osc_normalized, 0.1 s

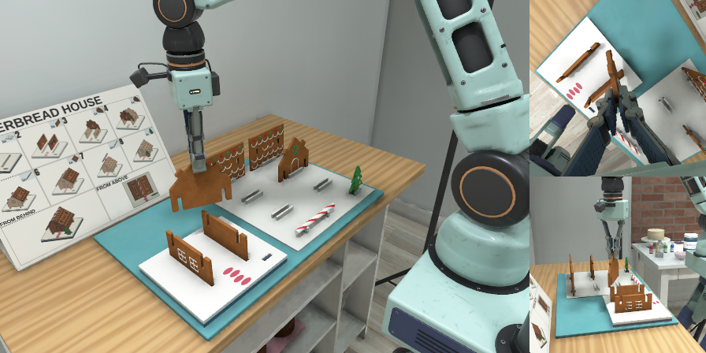R 508 166 216, 0 0 -100, 90 -44 0, 6. Base. Camera -48 572 579, 59 -63 -51, -74 -68 -2

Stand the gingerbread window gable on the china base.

[-0.003, 0.034, -0.003, -0.002, 0.000, 0.103, 1.00, 0.000, 0.000, 0.000]
